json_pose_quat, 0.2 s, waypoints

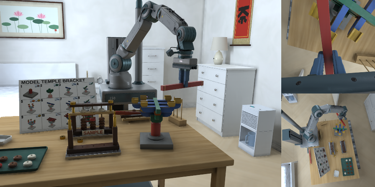R 568 220 1048, -1 0 -100, -93 -38 1, 17. Base. Camera 1556 -215 1217, -95 22 -20, 23 97 1
{"arm": {"position": [0.568, 0.220, 1.048], "rotation": [0.003, 0.830, -0.557, -0.001], "gripper": 0.017}, "base": [0.000, 0.000, 0.000]}

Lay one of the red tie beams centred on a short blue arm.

{"arm": {"position": [0.576, 0.192, 1.047], "rotation": [0.003, 0.781, -0.624, -0.002], "gripper": 0.010}}
